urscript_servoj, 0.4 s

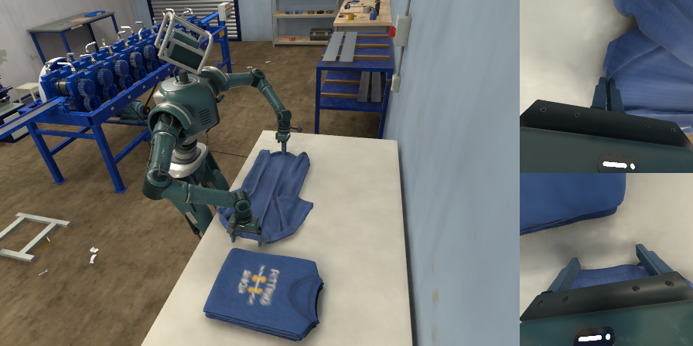R joints 60 73 -89 99 -104 65 -60, 388 -404 824, 0 0 -100, -100 1 0, 100. L joints 68 62 -99 105 -100 59 43, 399 268 824, 0 -18 -98, -2 -98 18, 5. Torso joints 445. Base. Camera 751 -1270 1817, -25 77 -58, 96 26 -7
servoj([1.0464, 1.2743, -1.5495, 1.7356, -1.8167, 1.1284, -1.0459]) # right
rq_move(23) # right
servoj([1.1951, 1.0764, -1.7313, 1.8258, -1.7512, 1.0215, 0.7503]) # left
rq_move(244) # left
set_torso([0.445])
set_base([0.000, 0.000, 0.0000])

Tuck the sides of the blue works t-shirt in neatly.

servoj([1.0454, 1.2774, -1.5484, 1.7296, -1.8127, 1.1270, -1.0553]) # right
servoj([1.1936, 1.0858, -1.7296, 1.8184, -1.7433, 1.0204, 0.7314]) # left
rq_move(239) # left
